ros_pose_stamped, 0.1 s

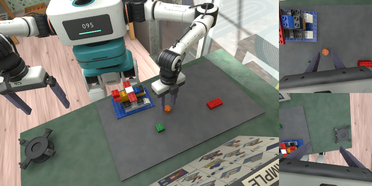R 495 -154 237, 0 0 -100, 0 -100 0, 128. L 445 292 56, 0 0 -100, -39 92 0, 48. Base. Camera 896 176 718, -64 0 -77, 13 99 -10
right_pose: {position: {x: 0.4947, y: -0.1543, z: 0.2369}, orientation: {x: -1.000, y: 0.001, z: -0.001, w: 0.001}}
right_gripper: {position: 0.1280}
left_pose: {position: {x: 0.4446, y: 0.2922, z: 0.0563}, orientation: {x: 0.200, y: -0.980, z: 0.002, w: 0.001}}
left_gripper: {position: 0.0478}
base: {forward: 0.0000, left: 0.0000, turn_left: 0.000}

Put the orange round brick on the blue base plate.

right_pose: {position: {x: 0.4946, y: -0.1544, z: 0.2368}, orientation: {x: -1.000, y: 0.000, z: 0.000, w: 0.001}}
left_pose: {position: {x: 0.4454, y: 0.2914, z: 0.0443}, orientation: {x: 0.202, y: -0.979, z: 0.002, w: 0.001}}
base: {forward: -0.0001, left: 0.0000, turn_left: 0.000}
